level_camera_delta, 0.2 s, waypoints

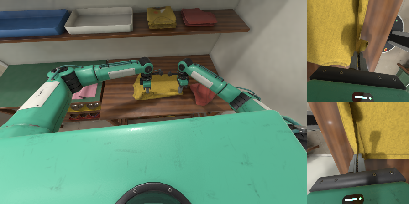R 202 663 421, 2 94 -33, -6 33 94, 3. L -40 619 395, 1 98 -17, 6 -17 -98, 4. Base. Camera 1475, 0 90 45, 100 0 0

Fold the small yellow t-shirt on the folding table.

R500501508492500500497 L498502527497500500502 B500500500
